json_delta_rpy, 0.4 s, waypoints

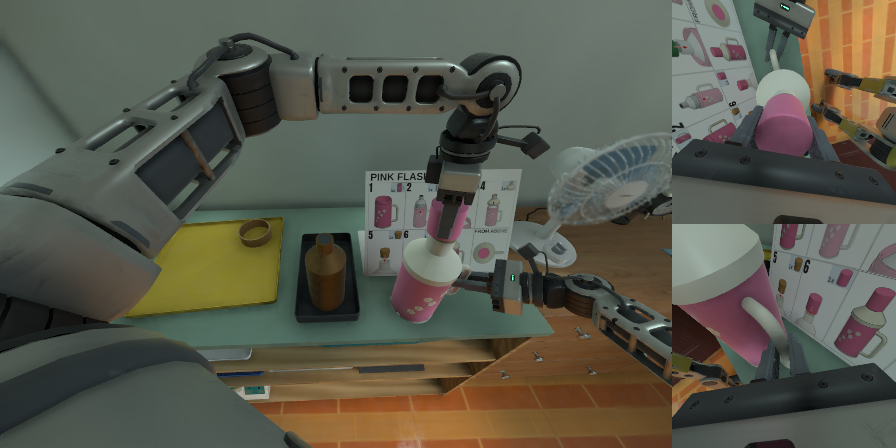R 520 -76 100, 7 88 -48, 100 -8 0, 14. L 470 6 297, 1 -12 -99, -100 -7 0, 57. Base. Head 28 43. Camera 113 39 565, 65 34 -68, 47 -88 0

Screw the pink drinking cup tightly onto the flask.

{"right": {"position": {"x": -0.1, "y": -1.0, "z": -2.5}, "rotation": {"roll": -0.5, "pitch": 0.0, "yaw": -0.1}, "grip": 0.00}, "left": {"position": {"x": -0.6, "y": -1.1, "z": -7.7}, "rotation": {"roll": -1.5, "pitch": -0.3, "yaw": 0.1}, "grip": 0.43}, "head": {"pan": -1.0, "tilt": -0.1}}
